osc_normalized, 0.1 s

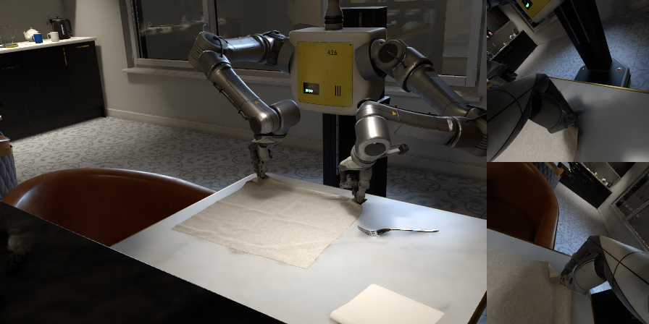R 478 -16 37, 0 0 -100, -34 -94 0, 0, tips 17 43 134, 21 56 134, 7 48 68, -11 46 60. L 476 308 27, -1 0 -100, 60 80 0, 0, tips 17 -42 134, 18 -57 134, 7 -49 68, -11 -47 60. Camera 1631 878 588, -72 -61 -33, -62 78 -6

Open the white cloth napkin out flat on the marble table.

[0.000, 0.000, 0.000, 0.000, 0.000, 0.000, 1.00, 0.000, 0.000, 0.000, 0.000, 0.000, 0.000, 0.000, 0.000, 0.000, 0.000, 0.000, 0.000, -0.001, -0.003, -0.003, 0.004, -0.001, -0.007, 1.00, 0.000, 0.000, 0.000, 0.000, 0.000, 0.000, 0.000, 0.000, 0.000, 0.000, 0.000, 0.000]
